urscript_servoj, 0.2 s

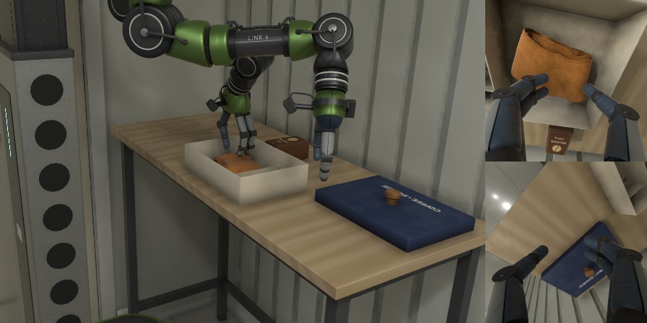R joints 43 -7 104 -30 -93 -98, 305 -476 136, 10 14 -98, 60 78 18, 55, tips 0 -36 146, 12 35 146, -12 36 146. L joints -59 17 61 -18 -112 -28, 324 -122 63, 0 -3 -100, -8 100 -3, 52, tips 0 35 146, 12 -34 147, -12 -34 147. Torso joints 842. Base. Camera -376 -1239 497, 51 79 -34, 85 -53 3
servoj([0.7588, -0.1288, 1.8156, -0.5206, -1.6223, -1.7158]) # right
rq_move(144) # right
set_thumb([0.000, -0.036, 0.146]) # right
set_index([0.012, 0.035, 0.146]) # right
set_middle([-0.012, 0.036, 0.146]) # right
servoj([-1.0228, 0.2995, 1.0623, -0.3073, -1.9546, -0.4973]) # left
rq_move(149) # left
set_thumb([0.000, 0.035, 0.146]) # left
set_index([0.012, -0.034, 0.147]) # left
set_middle([-0.012, -0.034, 0.147]) # left
set_torso([0.842])
set_base([0.000, 0.000, 0.0000])

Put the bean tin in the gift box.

rq_move(145) # right
set_index([0.012, 0.036, 0.146]) # right
servoj([-1.0046, 0.2226, 1.2670, -0.3438, -1.9616, -0.6570]) # left
set_index([0.012, -0.035, 0.147]) # left
set_middle([-0.012, -0.034, 0.146]) # left
set_base([0.000, 0.000, 0.0003])
